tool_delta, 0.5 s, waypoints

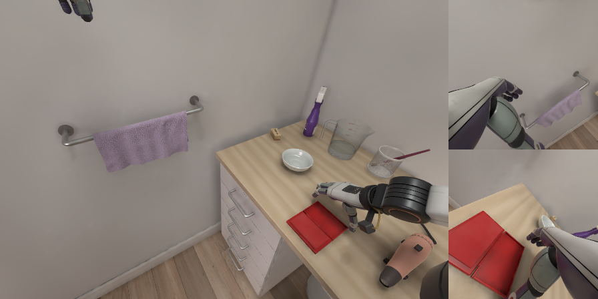R 332 513 331, 12 99 6, -47 0 88, 93, tips 15 -16 119, 21 113 112, 4 117 115, -12 118 112, -29 113 89. L -230 19 388, 0 100 0, 50 0 -86, 93, tips 15 10 122, 21 -103 119, 4 -105 123, -13 -106 119, -28 -102 98. Camera 1326, 0 63 77, 100 0 0

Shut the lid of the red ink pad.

R501500506t500494497i500503499m500500501r500500500l500500500 L500500500
